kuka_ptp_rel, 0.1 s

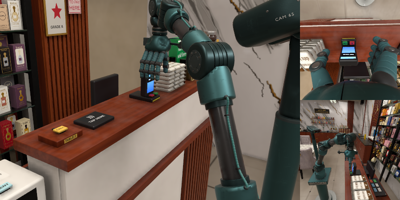R joints 35 22 52 1 106 -126, 461 -307 126, 0 0 -100, 0 100 0, 113, tips 0 -67 144, 35 65 147, 12 64 147, -12 64 147, -35 64 147. Camera -76 679 386, 47 -82 -32, -86 -51 3

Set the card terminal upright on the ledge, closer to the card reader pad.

PTP_REL {A1 0.06, A2 0.17, A3 -0.35, A4 -0.03, A5 0.19, A6 -0.03}
GRIP(113.9)
